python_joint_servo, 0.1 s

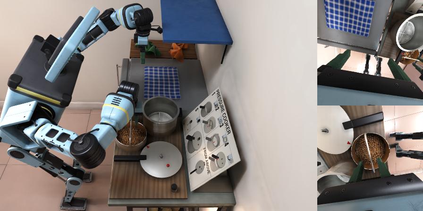R joints 139 38 -92 108 -72 95 -19, 461 -153 1030, 1 1 -100, -100 -1 -1, 40. L joints 150 29 -87 78 -66 113 -125, 512 172 1192, 0 0 -100, 0 -100 0, 110. Torso joints 379. Base. Camera 528 -940 1954, 5 70 -71, 100 -2 5
right.servo_j([2.418, 0.661, -1.600, 1.892, -1.262, 1.650, -0.340])
right.gripper.move(0.040)
left.servo_j([2.620, 0.500, -1.511, 1.360, -1.145, 1.966, -2.179])
left.gripper.move(0.110)
torso.move(0.379)
base.move(0.000, 0.000, 0.000)

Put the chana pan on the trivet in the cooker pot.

right.servo_j([2.414, 0.666, -1.602, 1.899, -1.262, 1.647, -0.332])
